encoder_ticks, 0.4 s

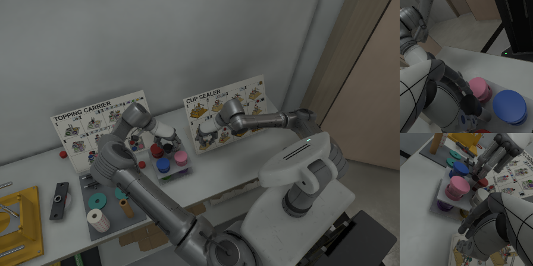R joints 36 49 -40 129 56 -73 15, 545 -128 113, 0 0 -100, 57 82 0, 11, tips 16 37 134, 26 64 135, 7 64 135, -11 44 71. L joints 102 35 -126 70 -10 67 60, 617 45 163, 1 0 -100, 69 72 0, 33, tips 14 -25 134, 26 -74 135, 6 -74 135, -11 -47 60. Torso joints 653. Base. Camera 2 367 1203, 45 -37 -81, -65 -76 -1
2456,2600,1597,3521,2688,1212,2220,11,16,37,134,26,64,135,7,64,135,-11,44,71,3212,2452,611,2839,1932,2808,2727,33,14,-25,134,26,-74,135,6,-74,135,-11,-47,60,653,0,0,2048

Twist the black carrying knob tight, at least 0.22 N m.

2456,2600,1597,3521,2689,1212,2220,11,16,37,134,26,64,135,7,64,135,-11,44,72,3214,2449,610,2834,1931,2817,2724,35,14,-24,134,26,-75,135,5,-75,135,-12,-46,60,653,0,0,2048
